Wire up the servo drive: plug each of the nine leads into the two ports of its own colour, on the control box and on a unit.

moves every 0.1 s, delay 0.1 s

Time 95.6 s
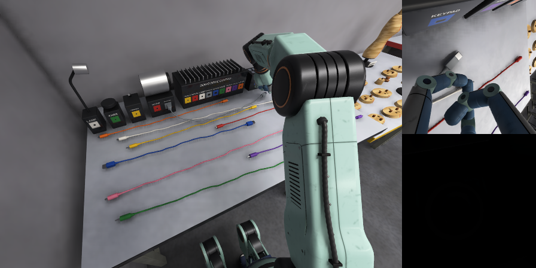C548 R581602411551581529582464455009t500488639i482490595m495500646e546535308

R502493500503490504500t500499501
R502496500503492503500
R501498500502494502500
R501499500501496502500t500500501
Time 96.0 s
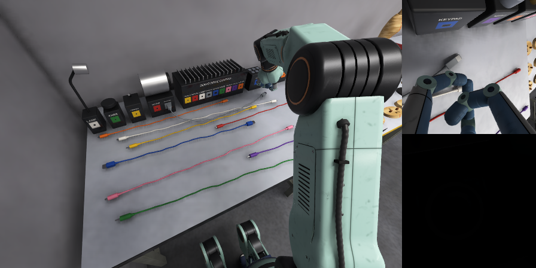C548 R582599412542582540590471467010t500488640i482490595m495500646e548530302

hold
hold
hold
R500499500t500470507i512507533m493507500
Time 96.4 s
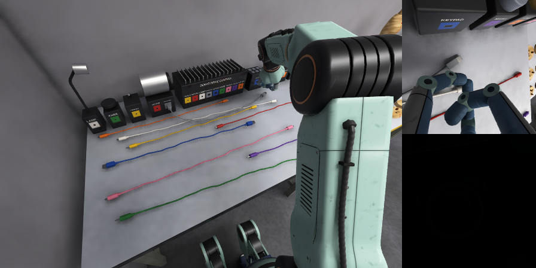C548 R582599412539582542591473470010t500488641i482490595m495500646e549529301

R499498501t500452506i532518552
Rt500457503i531517545
Rt500476499i522513523
Rt500490499
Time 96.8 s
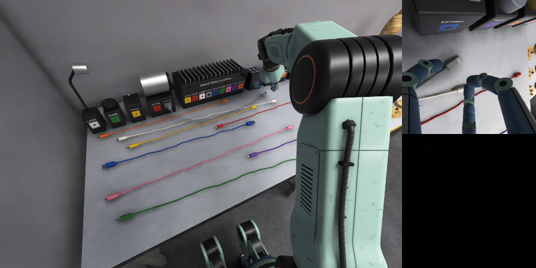C548 R582599412539582542591473469038t500442647i508504643m488507646e549529301

Rt500494500
Rt500497502i491495495m509494495
Rt500497499i501500500m499500500
Rt500511499m498501501
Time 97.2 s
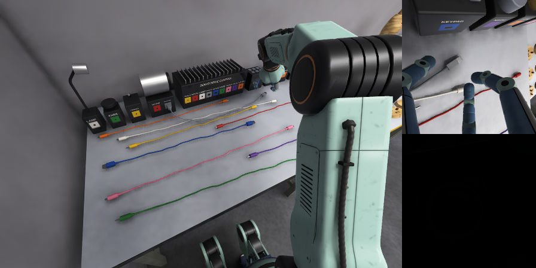C548 R582599412539582542591473469041t500435648i508505645m491505644e549529301

Rt500516499
Rt500517499
Rt500512500
Rt500512500
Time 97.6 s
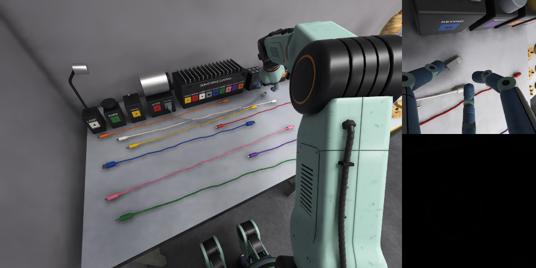C548 R582599412539582542591473469036t500451646i512507646m488507646e549529301

Rt500512500
Rt500512500
Rt500512500
Rt500512500
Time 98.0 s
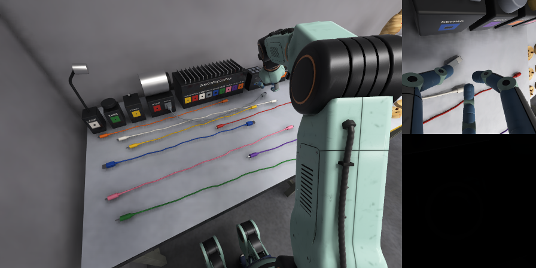C548 R582599412539582542591473469026t500466647i513507646m488507646e549529301

Rt500512500
Rt500512500
Rt500506498i499499500m503499498
Ri482490488m491505500
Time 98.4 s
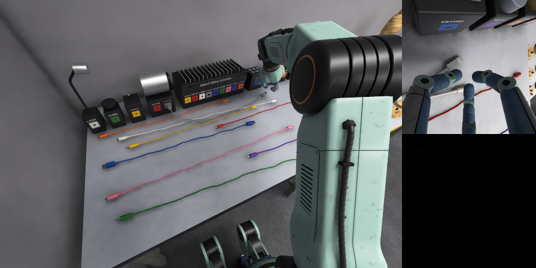C548 R582599412539582542591473469016t500481647i513507646m488507646e549529301

hold
Ri483490487
Ri485491485
Ri487492485
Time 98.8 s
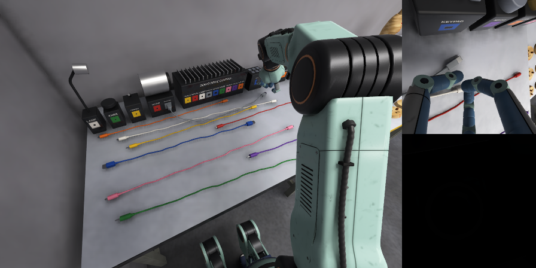C548 R582599412539582542591473469017t500481645i494497634m480512646e549529301

Ri490494487
Ri494497489
Ri497499491
Ri499499492
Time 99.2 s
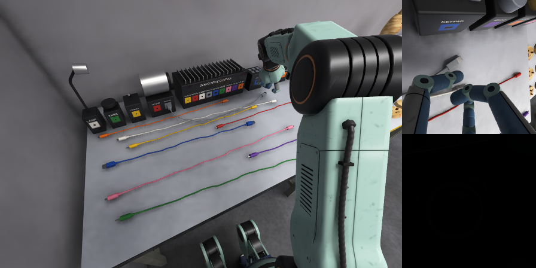C548 R582599412539582542591473469027t500481645i482490618m479512646e549529301

Ri499499492
Ri500500492
Ri500500492
Ri500500492
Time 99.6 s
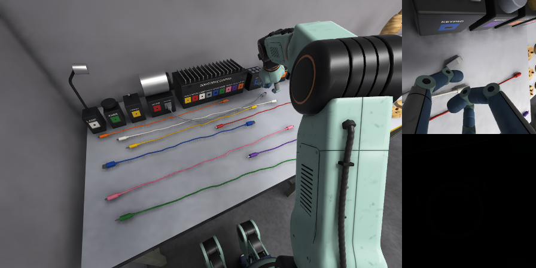C548 R582599412539582542591473469028t500481645i481489607m479512646e549529301

R500503503i500500492
R499507508499500499500i501501492
R496511511
R494511512499500499500
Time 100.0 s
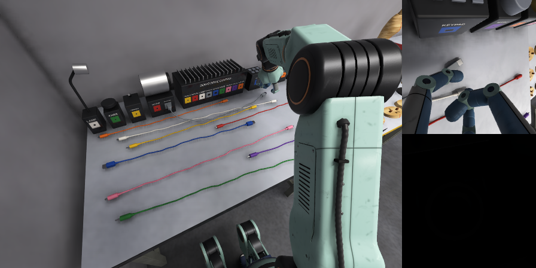C548 R581601414539582541591472470027t500481645i482490597m479512646e549531303

R493511512499500499500
R493512512499500499500
R495510509
R497506506
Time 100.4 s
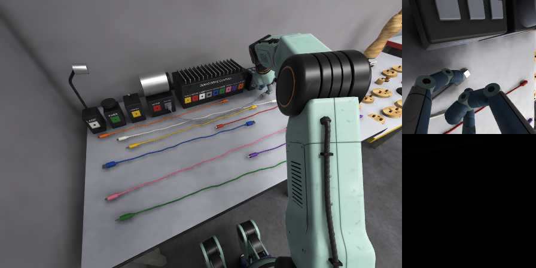C548 R578606419540582540591470470027t500481645i482490596m479512646e548536309

R498503503
hold
hold
hold
R500500499500501499500
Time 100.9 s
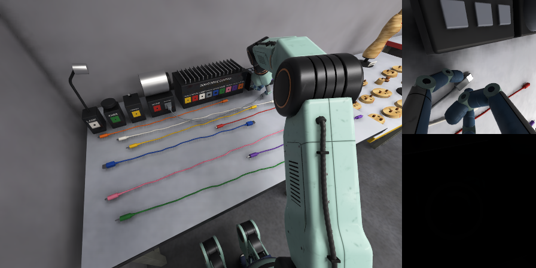C548 R578607420540582540591470470027t500481645i482490596m479512646e548538310

R500500498
R500502496500503500500
R501503495501505501500
R502506495501506500500
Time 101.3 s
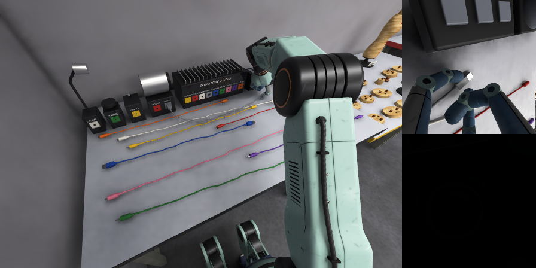C548 R578607419542582539590469468027t500481645i482490596m479512646e547538310

R502509495501507500500
R501509496
R501507498
R501504500
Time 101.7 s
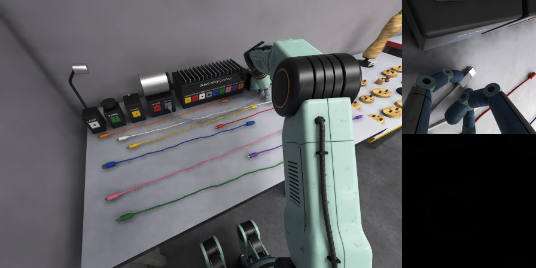C548 R578611417545582537587471460027t500481645i482490596m479512646e547538310

R501503500
R500501500
hold
Rm499501501
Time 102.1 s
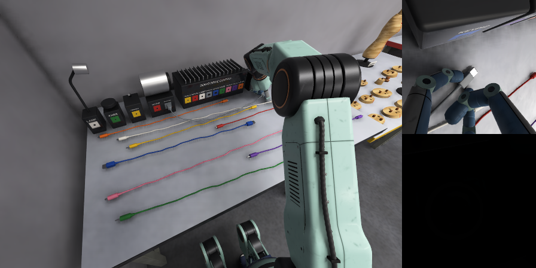C548 R579612417545582537587470460026t500481645i482490596m479512646e547538310

hold
Rm508495501
Rm511493499
hold
hold
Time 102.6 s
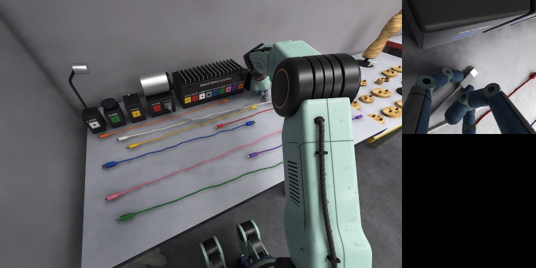C548 R579612417545582537587470460021t500481645i482490596m487508647e547538311

Rm504498499
Rm502498500
hold
Rt500501500m501498500
